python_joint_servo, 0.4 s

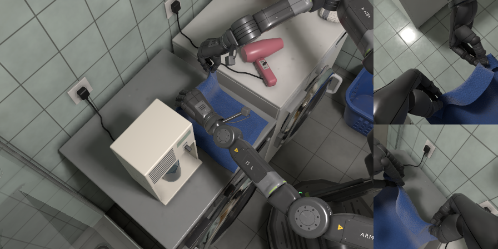R joints 106 80 -107 104 -117 59 -124, 489 -461 1029, 6 5 -100, 92 -38 3, 1, tips 13 34 125, 17 50 125, 4 49 125, -12 47 122, -28 49 109. L joints 69 -22 -78 38 3 -5 56, 574 -355 1030, 45 -58 -68, -35 59 -73, 2, tips 14 -35 125, 22 -53 126, 3 -52 128, -13 -50 123, -28 -49 109. Torso joints 338. Camera 535 229 2001, 4 -45 -89, -99 8 -9
right.servo_j([1.851, 1.392, -1.868, 1.807, -2.034, 1.036, -2.169])
right.gripper.move(0.001)
right.move_thumb(0.013, 0.034, 0.125)
right.move_index(0.017, 0.050, 0.125)
right.move_middle(0.004, 0.049, 0.125)
right.move_ring(-0.012, 0.047, 0.122)
right.move_little(-0.028, 0.049, 0.109)
left.servo_j([1.212, -0.390, -1.353, 0.667, 0.054, -0.089, 0.971])
left.gripper.move(0.002)
left.move_thumb(0.014, -0.035, 0.125)
left.move_index(0.022, -0.053, 0.126)
left.move_middle(0.003, -0.052, 0.128)
left.move_ring(-0.013, -0.050, 0.123)
left.move_little(-0.028, -0.049, 0.109)
torso.move(0.338)

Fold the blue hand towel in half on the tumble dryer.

right.servo_j([1.851, 1.393, -1.868, 1.810, -2.036, 1.036, -2.166])
right.gripper.move(0.000)
right.move_thumb(0.017, 0.057, 0.116)
right.move_index(0.020, 0.036, 0.119)
right.move_middle(0.004, 0.045, 0.122)
right.move_little(-0.028, 0.050, 0.109)
left.servo_j([1.211, -0.394, -1.346, 0.662, 0.047, -0.087, 0.966])
left.gripper.move(0.000)
left.move_thumb(0.017, -0.060, 0.116)
left.move_index(0.020, -0.037, 0.120)
left.move_middle(0.005, -0.042, 0.123)
left.move_ring(-0.012, -0.047, 0.122)
left.move_little(-0.028, -0.050, 0.109)
